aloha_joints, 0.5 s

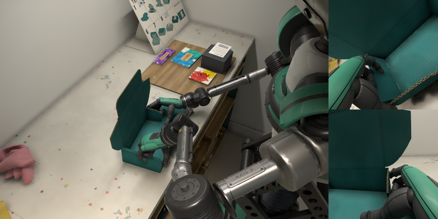R joints 3 37 -34 91 35 5 45, 484 -115 21, 38 72 -58, 91 -17 38, 60, tips 32 -2 124, 16 103 124, 7 44 74, -10 40 66, -21 39 59. L joints 71 41 -103 115 25 -72 83, 423 86 59, -1 11 -99, -99 11 2, 50, tips 15 0 124, 18 -88 123, 7 -43 72, -10 -41 65, -24 -58 99. Torso joints 333. Base. Camera 229 690 906, 18 -69 -70, -96 -28 2
[1.248, 0.719, -1.802, 2.006, 0.441, -1.251, 1.455, 0.53, 0.015, 0.000, 0.124, 0.018, -0.088, 0.123, 0.007, -0.043, 0.072, -0.010, -0.041, 0.065, -0.024, -0.058, 0.099, 0.047, 0.640, -0.598, 1.595, 0.603, 0.080, 0.778, 0.62, 0.032, -0.002, 0.124, 0.016, 0.103, 0.124, 0.007, 0.044, 0.074, -0.010, 0.040, 0.066, -0.021, 0.039, 0.059, 0.333, 0.000, 0.000, 0.000]

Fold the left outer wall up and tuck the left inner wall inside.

[1.236, 0.713, -1.803, 1.971, 0.437, -1.234, 1.453, 0.52, 0.015, -0.002, 0.124, 0.017, -0.088, 0.123, 0.007, -0.043, 0.072, -0.010, -0.041, 0.065, -0.023, -0.059, 0.099, 0.042, 0.602, -0.602, 1.541, 0.560, 0.121, 0.728, 0.47, -0.007, -0.003, 0.120, 0.018, 0.091, 0.127, 0.007, 0.043, 0.074, -0.010, 0.040, 0.066, -0.021, 0.039, 0.059, 0.332, 0.000, 0.000, 0.000]
